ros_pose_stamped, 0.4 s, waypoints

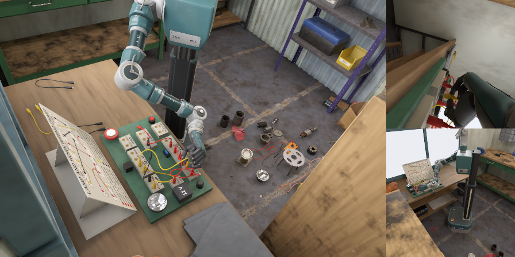R 561 156 852, 81 -44 -38, 50 86 8, 1, tips 17 35 106, 19 56 107, 6 45 63, -10 43 56, -22 42 51. Base. Camera 1211 182 1791, -67 -3 -74, -19 97 14
pose: {position: {x: 0.5610, y: 0.1561, z: 0.8519}, orientation: {x: 0.237, y: 0.798, z: -0.111, w: 0.543}}
gripper: {position: 0.0009}
thumb: {thumb_x: 0.0172, thumb_y: 0.0349, thumb_z: 0.1060}
index: {index_x: 0.0189, index_y: 0.0562, index_z: 0.1071}
middle: {middle_x: 0.0061, middle_y: 0.0454, middle_z: 0.0628}
ring: {ring_x: -0.0097, ring_y: 0.0435, ring_z: 0.0555}
little: {little_x: -0.0220, little_y: 0.0419, little_z: 0.0506}
base: {forward: 0.0000, left: 0.0000, turn_left: 0.000}

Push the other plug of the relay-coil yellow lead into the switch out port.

pose: {position: {x: 0.5612, y: 0.1559, z: 0.8491}, orientation: {x: 0.237, y: 0.798, z: -0.112, w: 0.543}}
gripper: {position: 0.0000}
thumb: {thumb_x: 0.0195, thumb_y: 0.0439, thumb_z: 0.1015}
index: {index_x: 0.0205, index_y: 0.0477, index_z: 0.1022}
middle: {middle_x: 0.0061, middle_y: 0.0455, middle_z: 0.0628}
ring: {ring_x: -0.0099, ring_y: 0.0428, ring_z: 0.0556}
little: {little_x: -0.0214, little_y: 0.0415, little_z: 0.0510}
base: {forward: 0.0001, left: 0.0000, turn_left: 0.000}
